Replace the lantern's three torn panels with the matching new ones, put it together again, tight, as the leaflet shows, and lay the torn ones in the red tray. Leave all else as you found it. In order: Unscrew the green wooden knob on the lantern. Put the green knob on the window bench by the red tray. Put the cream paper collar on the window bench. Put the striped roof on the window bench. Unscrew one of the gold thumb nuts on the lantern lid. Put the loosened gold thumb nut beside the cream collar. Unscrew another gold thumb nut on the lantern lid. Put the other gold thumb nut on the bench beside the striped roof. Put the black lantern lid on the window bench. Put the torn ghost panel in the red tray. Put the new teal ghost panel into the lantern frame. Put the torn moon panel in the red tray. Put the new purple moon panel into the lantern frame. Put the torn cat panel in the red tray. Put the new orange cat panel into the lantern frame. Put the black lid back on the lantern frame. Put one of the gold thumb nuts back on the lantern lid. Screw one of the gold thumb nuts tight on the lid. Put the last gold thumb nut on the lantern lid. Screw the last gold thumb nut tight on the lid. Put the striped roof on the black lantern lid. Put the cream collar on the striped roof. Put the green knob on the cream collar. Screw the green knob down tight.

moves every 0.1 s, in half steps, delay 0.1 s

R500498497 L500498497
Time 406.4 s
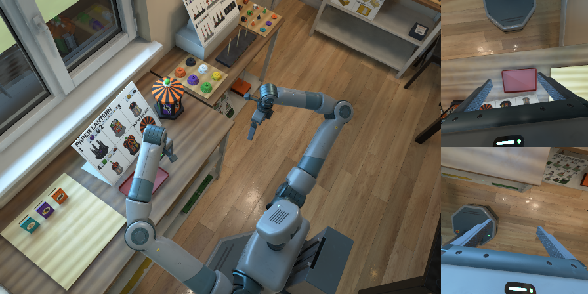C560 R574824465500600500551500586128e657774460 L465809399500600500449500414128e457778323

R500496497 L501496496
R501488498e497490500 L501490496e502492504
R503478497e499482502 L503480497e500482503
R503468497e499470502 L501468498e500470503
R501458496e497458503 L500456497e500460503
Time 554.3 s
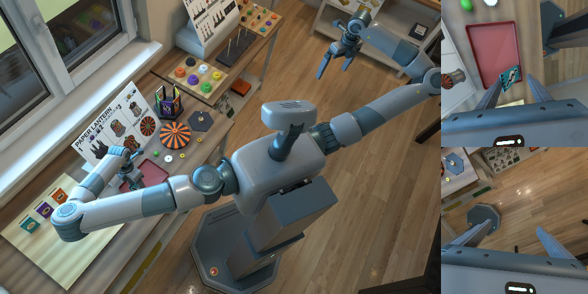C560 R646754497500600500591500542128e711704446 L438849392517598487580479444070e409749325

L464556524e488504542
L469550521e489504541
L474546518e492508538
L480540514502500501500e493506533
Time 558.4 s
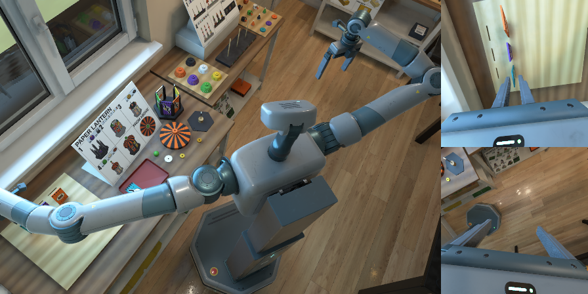C560 R645753497500600500591500542128e711704446 L331836349500600500583500444023e410748323

hold
L497522497
L494544495
L492552494
L495542496
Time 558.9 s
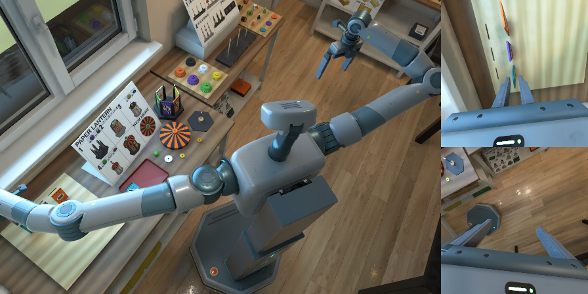C560 R646753497500600500591500542128e711704446 L331840349500600500583500444023e409749325

L500524497
L503510497
hold
hold
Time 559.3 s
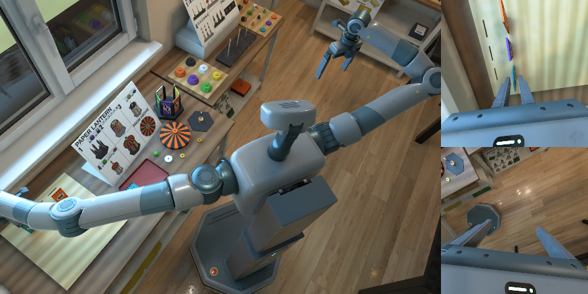C560 R645753497500600500591500542128e711704446 L330845348500600500583500444023e408750328

hold
L502498501500500500477
hold
hold
L501496498
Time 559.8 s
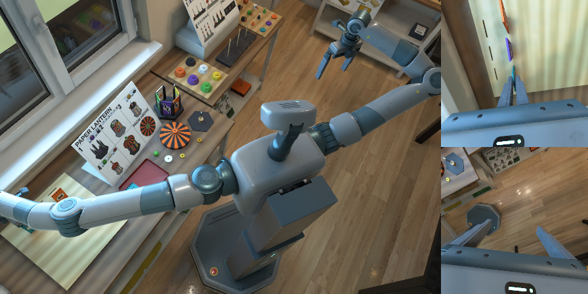C560 R645753497500600500591500542128e711704446 L330845348500600500583500444003e408750328

hold
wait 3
L503496500
hold
hold
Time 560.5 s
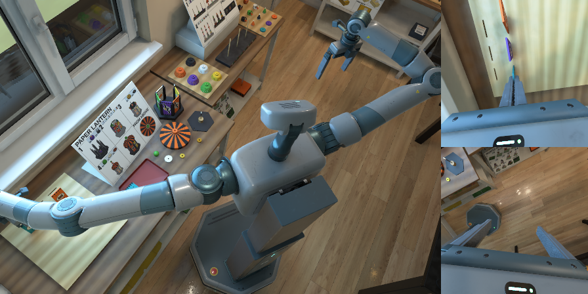C560 R645753497500600500591500542128e711704446 L330845348500600499583500444003e408751328

hold
L503468500
L503442500
L503418500
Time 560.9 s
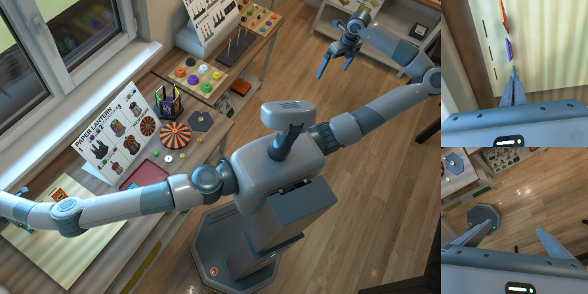C560 R645753497500600500591500542128e711704446 L330844348500600499583500444003e408750328

L504408498
L504404498
L504404498
L504404498
